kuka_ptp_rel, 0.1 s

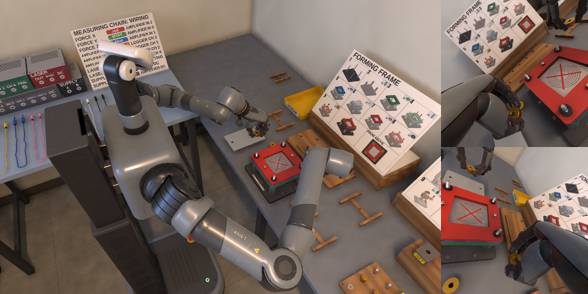R joints 42 61 -37 108 81 -63 -11, 594 -168 133, 0 0 -100, 57 82 0, 19, tips 17 30 123, 25 64 124, 6 68 125, -14 61 121. L joints 29 47 -42 136 25 -93 60, 489 99 140, 1 1 -100, -99 11 -1, 19, tips 17 -29 123, 25 -63 124, 6 -67 125, -14 -60 121. Torso joints 604. Base. Camera 37 -649 1014, 25 63 -74, 92 -40 -3

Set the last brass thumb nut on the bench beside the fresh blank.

R: PTP_REL {A1 -1.73, A2 -0.91, A3 -1.30, A4 -0.69, A5 -2.84, A6 2.13, A7 1.06}
R: GRIP(4.1)
L: PTP_REL {A1 -2.31, A2 0.56, A3 -1.26, A4 -1.78, A5 -1.79, A6 4.51, A7 -1.57}
L: GRIP(4.5)
L: SET_thumb({thumb_x 0.5, thumb_y -1.0, thumb_z -0.5})
